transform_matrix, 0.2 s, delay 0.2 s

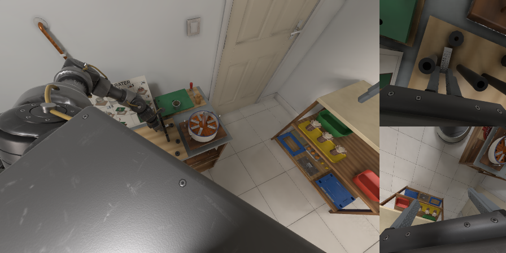R 577 -290 537, 0 0 -100, 0 100 0, 110. L 392 443 24, 19 -11 -97, -48 -88 0, 15. Base. Head 32 59. Camera 108 36 814, 43 27 -86, 53 -85 0
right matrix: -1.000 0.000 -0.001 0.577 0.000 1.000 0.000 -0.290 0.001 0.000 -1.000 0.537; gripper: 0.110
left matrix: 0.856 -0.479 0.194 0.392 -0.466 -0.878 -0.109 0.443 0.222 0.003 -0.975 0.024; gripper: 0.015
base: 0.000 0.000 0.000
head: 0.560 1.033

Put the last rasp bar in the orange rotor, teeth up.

left matrix: 0.856 -0.479 0.193 0.371 -0.467 -0.878 -0.109 0.454 0.222 0.003 -0.975 0.028; gripper: 0.008
head: 0.558 1.033
